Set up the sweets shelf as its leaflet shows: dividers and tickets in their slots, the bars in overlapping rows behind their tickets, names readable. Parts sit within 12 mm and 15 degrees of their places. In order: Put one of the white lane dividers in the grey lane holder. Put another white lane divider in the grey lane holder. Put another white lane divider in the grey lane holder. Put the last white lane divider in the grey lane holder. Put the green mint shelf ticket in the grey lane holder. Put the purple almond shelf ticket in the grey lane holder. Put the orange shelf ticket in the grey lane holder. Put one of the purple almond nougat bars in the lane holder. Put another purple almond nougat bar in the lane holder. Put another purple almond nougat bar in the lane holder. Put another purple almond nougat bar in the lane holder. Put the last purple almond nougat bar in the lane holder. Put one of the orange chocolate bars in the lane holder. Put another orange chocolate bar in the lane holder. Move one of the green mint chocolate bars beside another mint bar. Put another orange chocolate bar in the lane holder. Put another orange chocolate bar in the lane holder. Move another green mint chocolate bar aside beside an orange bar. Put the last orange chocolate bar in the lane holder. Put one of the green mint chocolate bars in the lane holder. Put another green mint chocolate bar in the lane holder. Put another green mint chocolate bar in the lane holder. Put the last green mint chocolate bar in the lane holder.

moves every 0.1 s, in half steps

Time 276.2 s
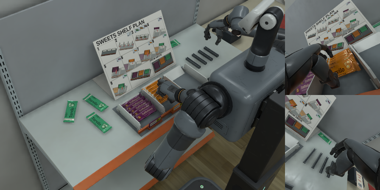C547 R599757598497600503434496575042t517517624i526576625m506576625r487540567e693716536 L535783525472588537568546442035t517489612i527419613m506456570r487459562e523762413

L487442484497506503500m500500505r500501504e480488491
L449460475491514502500r500501503e447466466
L410480462485524504500m500501502r500500502e420438433
L390492453483532504500e411408413
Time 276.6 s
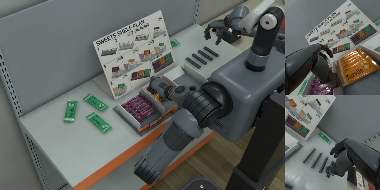C547 R599757598497600503434496575042t517517624i526576625m506576625r487540567e693716536 L525776520474590534560543433034t517489611i527419613m506456574r487460566e512755405

L382496447483534504500m500500501e413380406
L382494444483534504500e424358412
L383494445483536504500e436342428
L380498453481540505500e448336452
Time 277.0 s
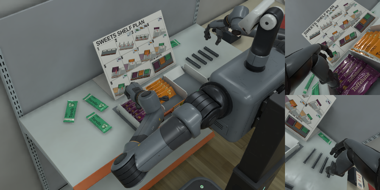C547 R599757598497600503434496575042t517517624i526576625m506576625r487540567e693716536 L496775505480594527535533412034t517489611i527419613m506456575r487460566e496725387

L380500461480542504500
L401498477483536501500
L428496491489530499500
L442498498489526499500
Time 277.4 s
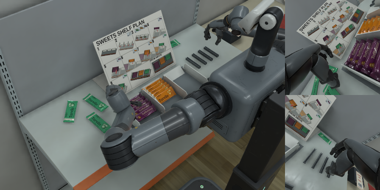C547 R598757598497600503434496575042t517517624i526576625m506576625r487540567e693716536 L478775501485597521512523403034t517489611i527419613m506456575r487460566e489700386

Re498500501 L442498498487526500500e480450532
Re500500500 L447500504489524499500e481458536
Re500502500 L459502513492524499500e477466545
L465500521492524499500
